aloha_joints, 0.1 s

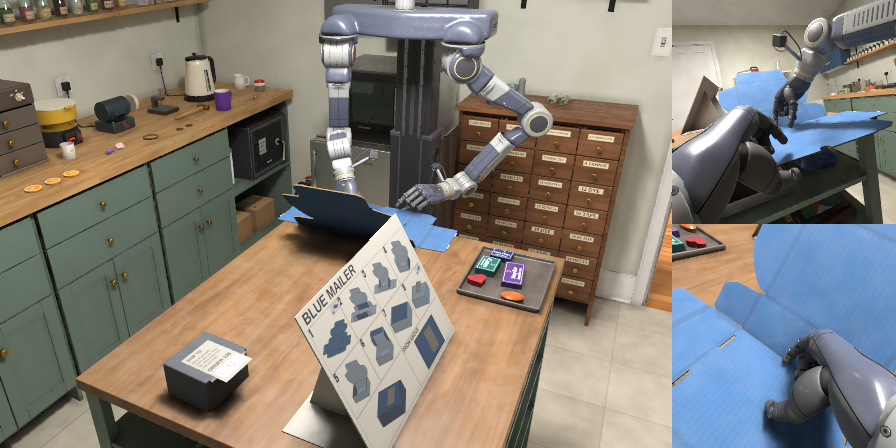R joints -19 4 -10 95 11 -61 16, 413 44 902, -14 31 -94, 95 31 -4, 38, tips 15 11 124, 15 83 126, 6 43 75, -10 40 66, -21 39 60. L joints -60 -50 -4 88 39 56 2, 225 95 891, 51 -63 -58, -74 2 -67, 23, tips 15 -21 124, 16 -74 126, 6 -44 74, -10 -40 66, -22 -39 60. Torso joints 709. Base. Camera 1812 741 1685, -78 -44 -45, -48 88 -2
[-1.048, -0.879, -0.067, 1.542, 0.674, 0.983, 0.037, 0.24, 0.015, -0.021, 0.124, 0.016, -0.074, 0.126, 0.006, -0.044, 0.074, -0.010, -0.040, 0.066, -0.022, -0.039, 0.060, -0.337, 0.070, -0.169, 1.663, 0.197, -1.066, 0.277, 0.39, 0.015, 0.011, 0.124, 0.015, 0.083, 0.126, 0.006, 0.043, 0.075, -0.010, 0.040, 0.066, -0.021, 0.039, 0.060, 0.709, 0.000, 0.000, 0.000]

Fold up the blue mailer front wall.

[-1.054, -0.868, -0.042, 1.544, 0.679, 0.961, 0.044, 0.33, 0.015, -0.015, 0.124, 0.016, -0.079, 0.126, 0.006, -0.044, 0.074, -0.010, -0.040, 0.065, -0.021, -0.039, 0.060, -0.333, 0.082, -0.166, 1.611, 0.214, -1.032, 0.251, 0.25, 0.015, 0.021, 0.124, 0.015, 0.071, 0.126, 0.006, 0.043, 0.075, -0.010, 0.040, 0.067, -0.021, 0.039, 0.060, 0.709, 0.000, 0.000, 0.000]
